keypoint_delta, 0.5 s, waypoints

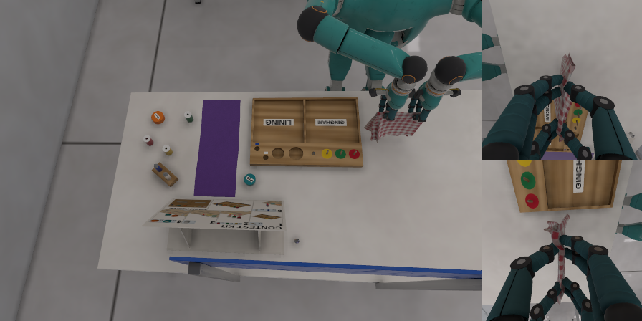R 391 1029 550, 0 100 0, 5 0 100, 0, tips 0 -10 146, 12 5 147, -12 6 147. L 487 1031 544, 0 100 0, -5 0 -100, 0, tips 0 11 146, 12 -5 147, -12 -6 147. Base. Camera 1216, -9 93 36, 100 9 0

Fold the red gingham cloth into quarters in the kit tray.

R499499499499500497499500506t500510496i500493497m500493497 L501499500499499500499499500t500491496i500506497m500507497 B500500500
